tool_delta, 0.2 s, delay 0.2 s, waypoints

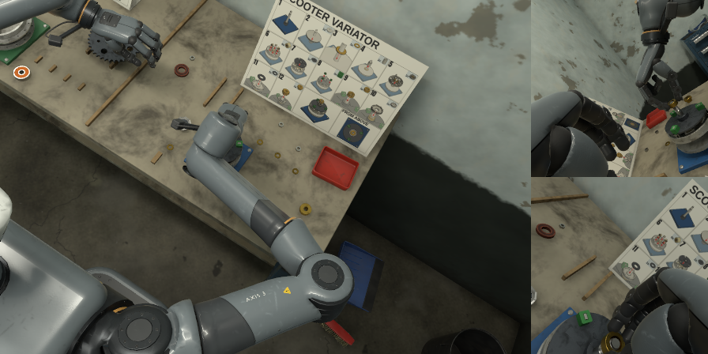R 62 972 516, 0 100 0, 36 0 93, 17, tips 17 29 123, 25 63 125, 6 60 125, -14 43 57. L -136 921 668, 52 84 -13, -82 54 21, 31, tips 17 -23 123, 26 -70 124, 6 -71 125, -15 -71 121. Base. Camera 1106, 16 91 38, 99 -17 0

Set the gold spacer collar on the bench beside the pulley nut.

R500500490499501501486t501508498i500497500m500496498r500500500 L500499501500500500499t500500500i500501500m500500500r500500500 B500500500
